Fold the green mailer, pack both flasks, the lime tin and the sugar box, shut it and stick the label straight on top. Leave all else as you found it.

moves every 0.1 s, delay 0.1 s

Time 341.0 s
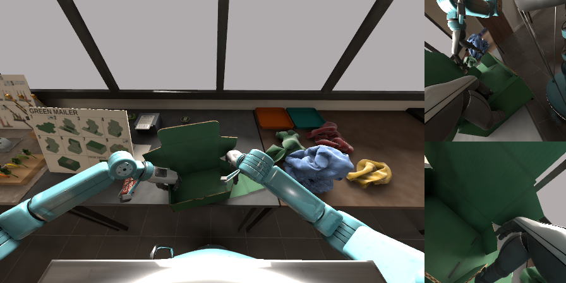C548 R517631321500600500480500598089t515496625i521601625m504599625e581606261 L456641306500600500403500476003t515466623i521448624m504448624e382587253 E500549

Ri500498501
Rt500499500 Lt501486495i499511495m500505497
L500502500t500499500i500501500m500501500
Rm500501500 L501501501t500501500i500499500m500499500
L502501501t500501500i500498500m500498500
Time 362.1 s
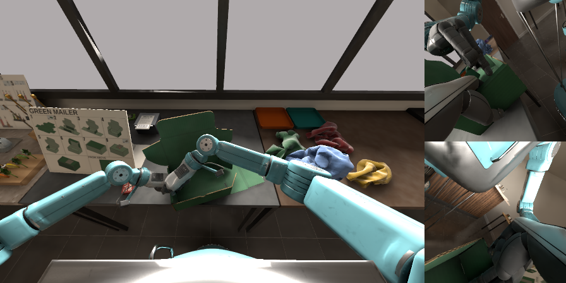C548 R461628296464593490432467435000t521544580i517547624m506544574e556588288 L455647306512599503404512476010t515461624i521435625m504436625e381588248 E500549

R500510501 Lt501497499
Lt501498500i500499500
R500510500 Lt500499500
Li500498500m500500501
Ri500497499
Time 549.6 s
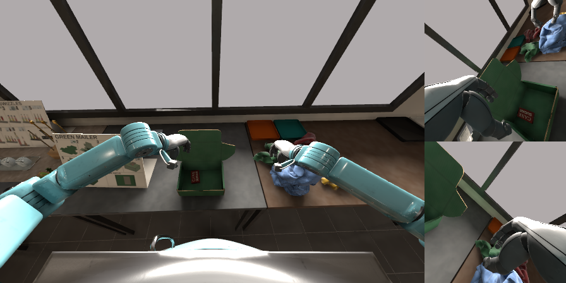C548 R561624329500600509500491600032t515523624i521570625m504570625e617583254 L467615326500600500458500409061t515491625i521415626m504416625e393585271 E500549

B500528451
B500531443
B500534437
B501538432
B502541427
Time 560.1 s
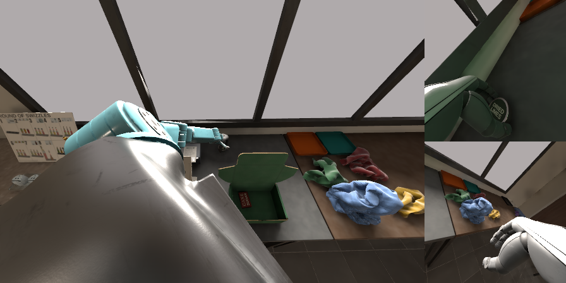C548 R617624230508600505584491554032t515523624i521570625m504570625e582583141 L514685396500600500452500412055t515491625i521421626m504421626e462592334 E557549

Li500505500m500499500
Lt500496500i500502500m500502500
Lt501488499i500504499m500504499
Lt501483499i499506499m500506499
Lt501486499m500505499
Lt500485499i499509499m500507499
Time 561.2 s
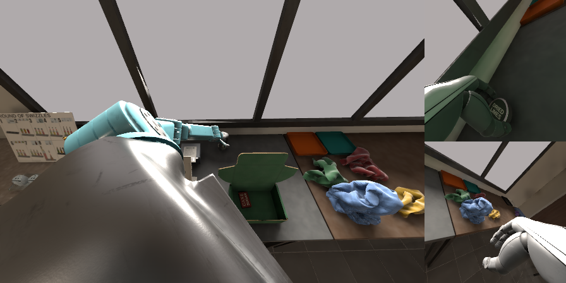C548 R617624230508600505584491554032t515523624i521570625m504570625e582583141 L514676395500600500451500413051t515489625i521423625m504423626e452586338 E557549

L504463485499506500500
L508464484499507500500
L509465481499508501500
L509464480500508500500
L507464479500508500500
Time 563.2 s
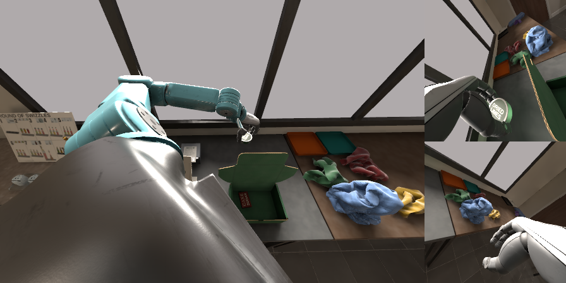C548 R617624230508600505584491554032t515523624i521570625m504570625e582583141 L535609348500600500413500450051t515489625i521424625m504423626e441561348 E557549

L515480472500507500500
L517487468500507500500e527515502
L519493465500508500500
L520498465500508500500
L520501465499508500500
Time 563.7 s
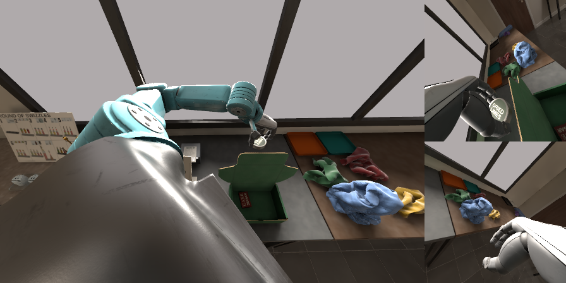C548 R617624230508600505584491554032t515523624i521570625m504570625e582583141 L543602331500600500407500462051t515489625i521424625m504423626e455569348 E557549

L520501466500507500500
L520500466500507500500t499485499i500508499
L519502466500507500500
L512511471500506500500
L504522476500504500500
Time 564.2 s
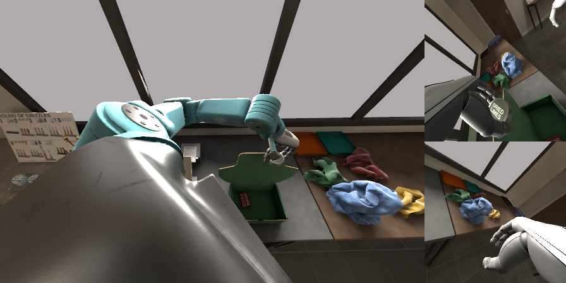C548 R617624230508600505584491554032t515523624i521570625m504570625e582583141 L553602315500600500404500474051t514489625i521424625m504423626e470577345 E557549

L499529479500503500500
L497532479500503500500
L498534480
L497536481499502500500
L495536483
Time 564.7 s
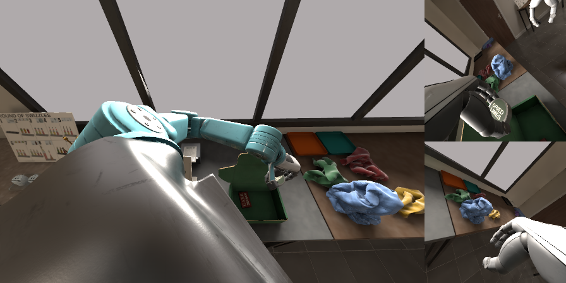C548 R617624230508600505584491554032t515523624i521570625m504570625e582583141 L553619302500600500402500480051t514489625i521424625m504423626e471588338 E557549

L492537487t501485498
L491538491e487510492
L491539493
L492538493
L492538491
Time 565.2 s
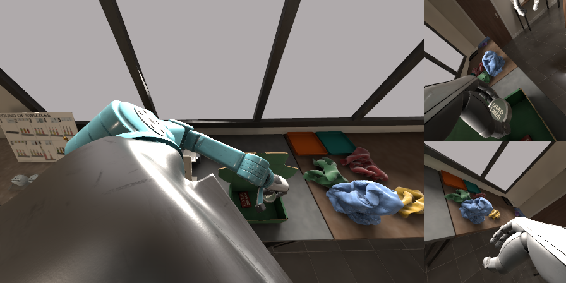C548 R617624230508600505584491554032t515523624i521570625m504570625e582583141 L550637297500600500402500481051t514489624i521424625m504423626e465593334 E557549

L493538492
L494538494
L496539496t502486499
L497538498
L498524499
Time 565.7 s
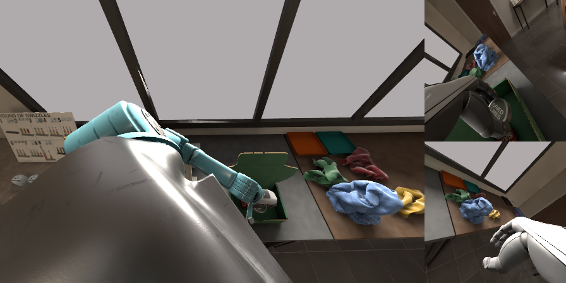C548 R617623230508600505584491554032t515523624i521570625m504570625e583583141 L546659293500600500402499481051t514489624i521424625m504423626e460600326 E557549

Le501500500
hold
L500500501
L500502501
L497510501
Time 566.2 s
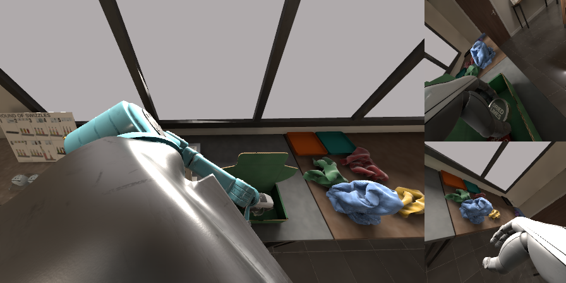C548 R617624230508600505584491554032t515523624i521570625m504570625e582583141 L546663293500600499402500481051t515489624i521424625m504423626e460600326 E557549

L494519500
L491523500
L491524500
L493524501
L496524502
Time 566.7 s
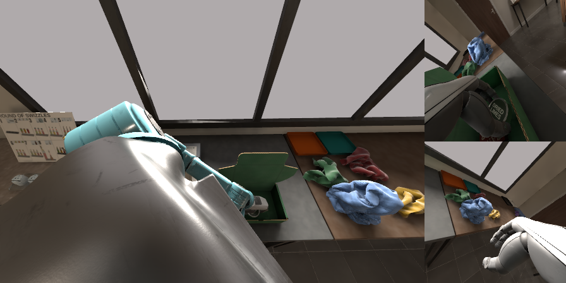C548 R617624230508600505584491554032t515523624i521570625m504570625e583583141 L542674293500600499402500481051t515489624i521424625m504423626e458602322 E557549

L499524502
L500524501
L500515500
L500505500
hold
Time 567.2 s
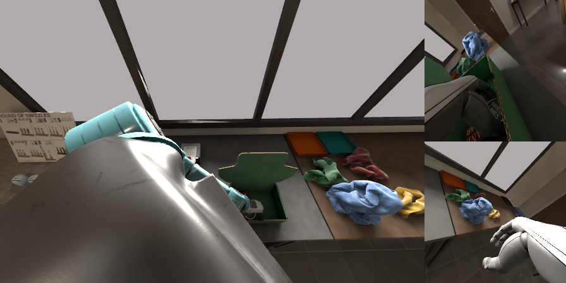C548 R617624230508600505584491554032t515523624i521570625m504570625e582583141 L542684294500600499402500481049t516488624i521426625m504423626e459605319 E557549

Lt499486498i499507499m501509498
Lt499491499i500504499m501507498
Lt500498500i500499500m500502500
Lt500503500i500497500m500499500
Lt500503500i500496500m500498500
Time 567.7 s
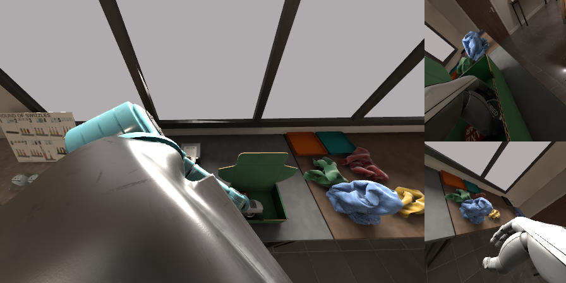C548 R617624230508600505584491554032t515523624i521570625m504570625e582583141 L542684294500600499402500481044t516485624i521429625m504423626e459605319 E557549

Lt500504500i500496500m500498500
Lt500503500i500496500m500497500
Lt500506500i500492501m500494500
Lt500507500i500488501m500491500
Lt500505500
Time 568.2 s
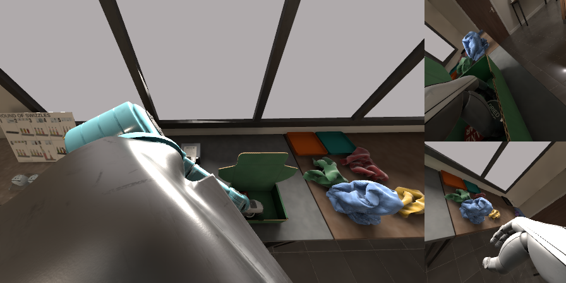C548 R617624230508600505584491554032t515523624i521570625m504570625e582583141 L542684294500600499402500481056t516491624i521421625m504418626e459605319 E557549

hold
hold
hold
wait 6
L499484501t500502500i500497500m500498500
L499467502e495488517
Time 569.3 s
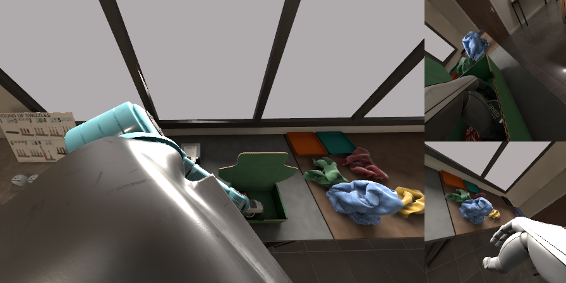C548 R617624230508600505584491554032t515523624i521570625m504570625e582583141 L542682294500600499402500481068t516495624i521412626m504412626e458604320 E557549

L499460503
L500461502
L502461501
L504462501
L508462502
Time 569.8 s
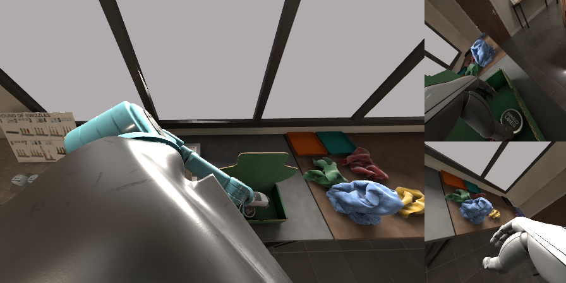C548 R617624230508600505584491554032t515523624i521570625m504570625e582583141 L542663295500600500402500480071t515496624i521410626m504410626e456599327 E557549

L511461503e512490512
L511460504
L510461504
L511461504
L511461504
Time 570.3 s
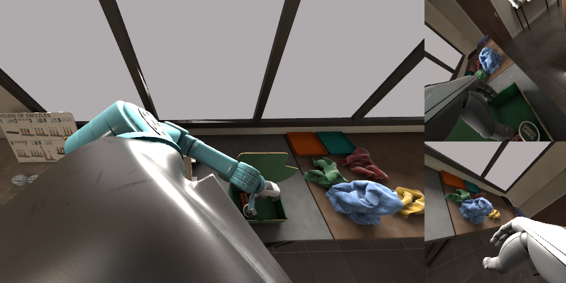C548 R617624230508600505584491554032t515523624i521570625m504570625e582583141 L548640297500600500402500481071t515496624i521410626m504410626e463593334 E557549

L511461507
L510461511
L508462515500499500500
L506463518e510481514
L507463519500498500500
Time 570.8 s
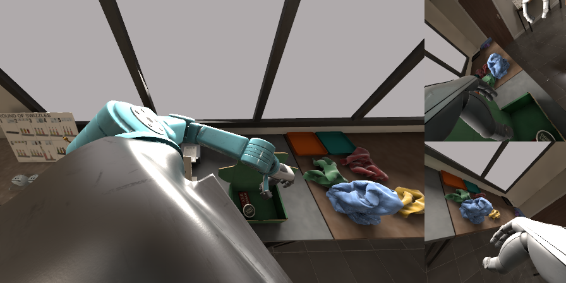C548 R617624230508600505584491554032t515523624i521570625m504570625e582583141 L552622302500600499402500480071t515496624i521410626m504410626e468588338 E557549

L508464519500498500500
L506464518500498500500
L503466518501497500500
L494478524501495500500
L486492530500492500500
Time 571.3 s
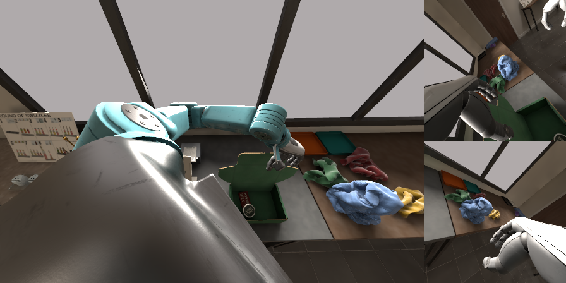C548 R617624230508600505584491554032t515523624i521570625m504570625e582583141 L555603312500600500403500476071t515496624i521410626m504410626e473579344 E557549

L480500536500490500500
L479501538500489500500
L477500537500489500500
L476499534500490501500
L476501532500490501500
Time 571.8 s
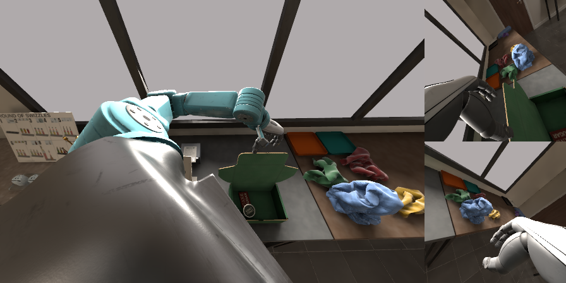C548 R617624230508600505584491554032t515523624i521570625m504570625e582583141 L542602333500600500410500457071t515496624i521410626m504410626e453569348 E557549

L475504531500489500500
L471508526500488500500
L468511522500488500500
L468512522500488500500
L469512523500487500500
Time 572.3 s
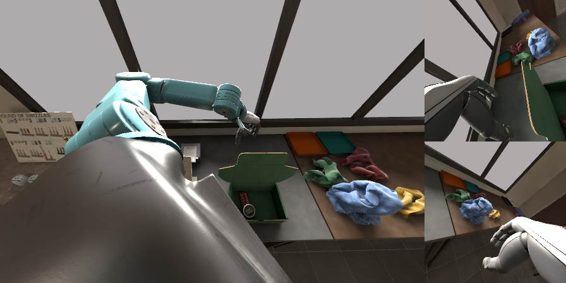C548 R617624230508600505584491554032t515523624i521570625m504570625e582583141 L529606345500600500420500440071t515496624i521410626m504410626e439557348 E557549

L469513522500487500500
L468513521500488500500
L467512521500488500500
L467511522501487500500
L466512522500487500500
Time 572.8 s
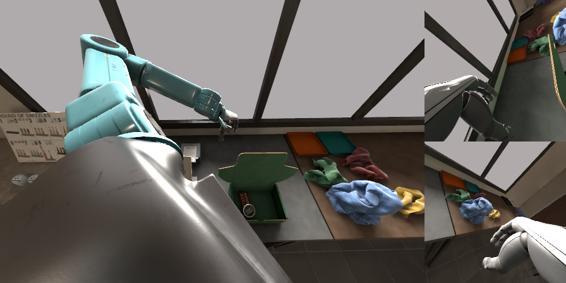C548 R617624230508600505584491554032t515523624i521570625m504570625e582583141 L510613358501600500437500422071t515496624i521410626m504410626e428533344 E557549

L466513522500487501500e493481493
L467513523500488501500
L469514524500488500500
L469514523500488500500
L468514520500488500500
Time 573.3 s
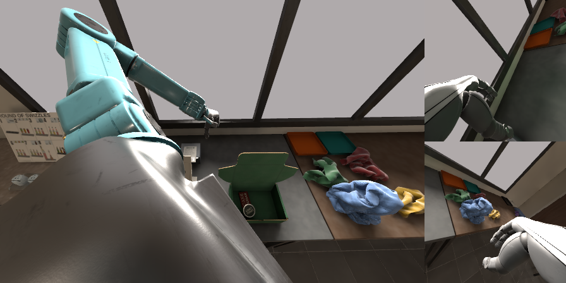C548 R617623230508600505584491554032t515523624i521570625m504570625e583583141 L494619369500600500455500411071t515496624i521410626m504410626e426526341 E557549

L466515516501488501500
L465517513500489501500
L465518512500490500500
L466518512500490500500
L467517514501490500500
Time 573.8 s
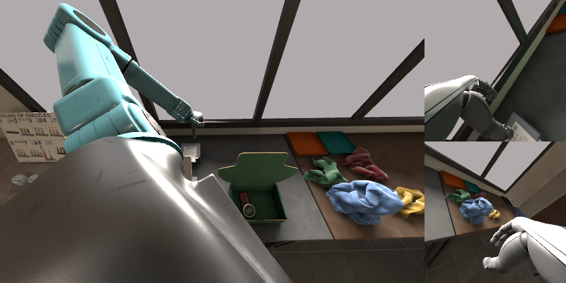C548 R617623230508600505584491554032t515523624i521570625m504570625e583583141 L474629377500600500475500403071t515496624i521410626m504410626e424525340 E557549

L469516514500490500500
L480511510
L492504504500498501500
L499500500
hold
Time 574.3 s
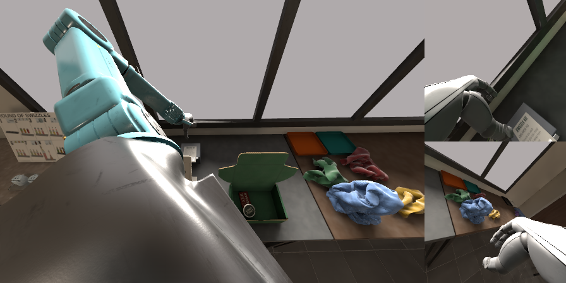C548 R617623230508600505584491554032t515523624i521570625m504570625e583583141 L465634381500600500484500401071t515496624i521410626m504410626e423526340 E557549

L498501500500499500500t500502500i500498500m500498500
L484506505500495500500
L469511510500492500500
L464514512500490500500
L466516513500490500500
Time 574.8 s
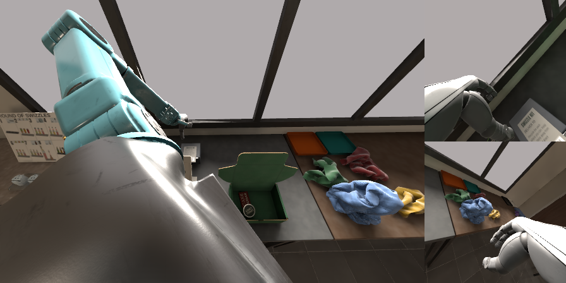C548 R617623230508600505584491554032t515523624i521570625m504570625e583583141 L455637384500600500494500400075t515498624i521408626m504408626e423527340 E557549

L467516513500490500500
L466516512501490500500
L467520511501490500500
L469524511500491500500
L473528510500492500500
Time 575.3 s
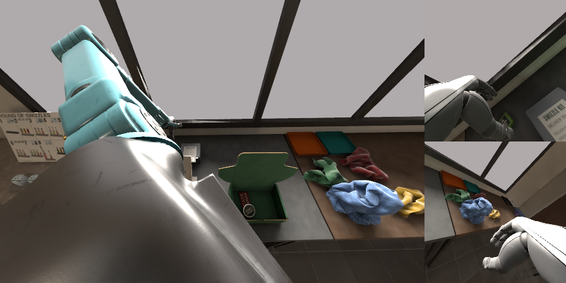C548 R617623230508600505584491554032t515523624i521570625m504570625e583583141 L438648390501600500512500401075t515498624i521408626m504408626e423534341 E557549

L476531508500493501500
L477533506500494501500
L476533506500494500500
L476532505501493500500
L478529504501494501500
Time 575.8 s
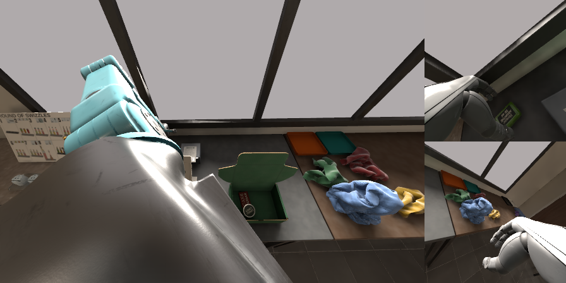C548 R617623230508600505584491554032t515523624i521570625m504570625e582583141 L426663394501600499523499403075t515498624i521408626m504408626e426547343 E557549

L487518502
L495507501
L500501500500499500500
hold
L500499500
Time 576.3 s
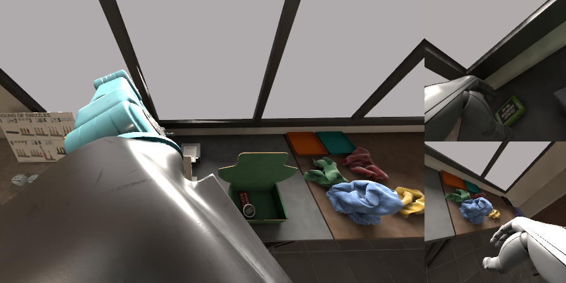C548 R617623230508600505584491554032t515523624i521570625m504570625e582583141 L422670395500600500527500404075t515498624i521408626m504408626e429556343 E557549

L499501501
L498509505500498500500
L497518509500497500500
L498523509500497500500
L498525507500497500500e508533492
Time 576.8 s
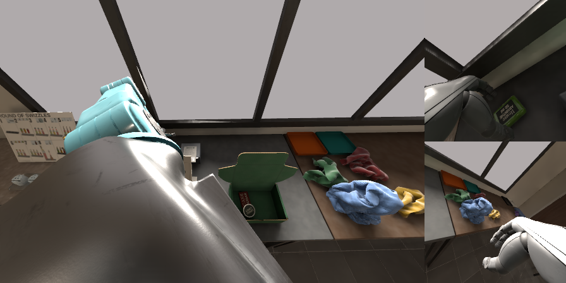C548 R617623230508600505584491554032t515523624i521570625m504570625e582583141 L421674397500600500530499405075t515498624i521408626m504408626e430561343 E557549

L499525504
L499524501
L501515501
hold
L500500501
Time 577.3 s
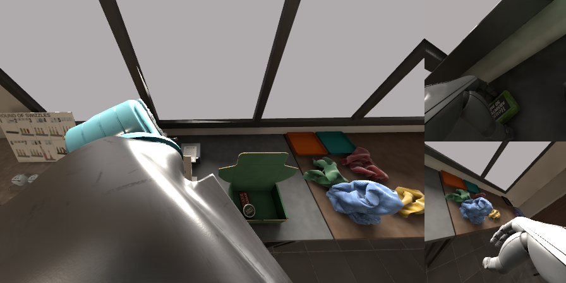C548 R617623230508600505584491554032t515523624i521570625m504570625e583583141 L420685399500600499532499405075t515498624i521408626m504408626e435576338 E557549

hold
Lt500497500i500501500m500503500
Lt500495500i500503500m500505500
hold
Lt500495500i500503500m500505500
Lt500496500i500503500m500505500
Lt499496500m500505500
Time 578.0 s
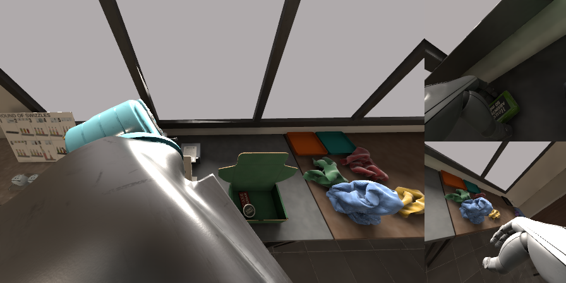C548 R617623230508600505584491554032t515523624i521570625m504570625e582583141 L420685399500600500532499405065t516493624i521412626m504414626e435576338 E557549

Lt499496500i500503500m500505500
Lt500496500i500503500m500505500
Lt500496500i500503500m500506500
Lt500496500i500503500m500506500
Lt500496500i500504500m500506500
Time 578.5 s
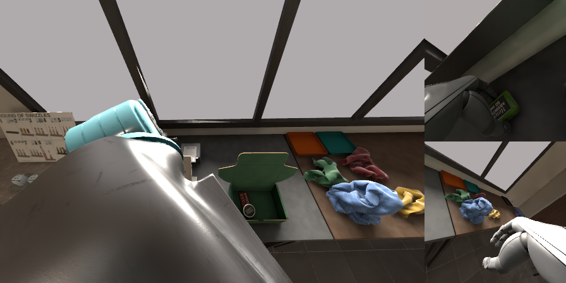C548 R617623230508600505584491554032t515523624i521570625m504570625e582583141 L420685399500600500532499405054t515488624i521416626m504421626e435576338 E557549

Lt500501500m500500499
Li500504500
Li500505500
Li500505500
Li500506500
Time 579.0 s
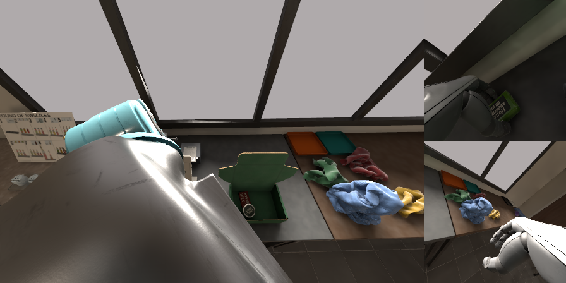C548 R617623230508600505584491554032t515523624i521570625m504570625e582583141 L420685399500600500532499405051t515488625i521423626m504422625e435576338 E557549

Lt500499500i500501499
Lt500494500i500503499m500501500
Lt501488499i500506499m500503500
L500497500t501485498i500509499m500504499
L500483499
L501467498501501500500t501486498i500511498m500506499
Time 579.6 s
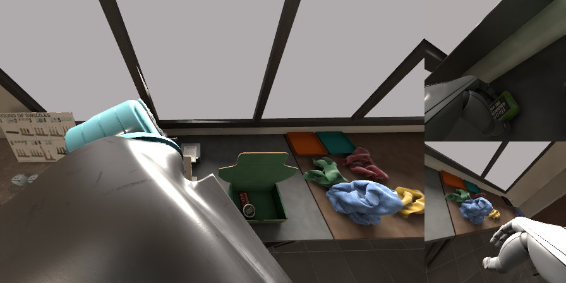C548 R617623230508600505584491554032t515523624i521570625m504570625e582583141 L421685398500600499532499405048t515486624i521424625m504423625e435576338 E557549

L504458497500502500500
L508459495500503500500
L514463493500505500500
L519467491499506500500
L521468490499507500500
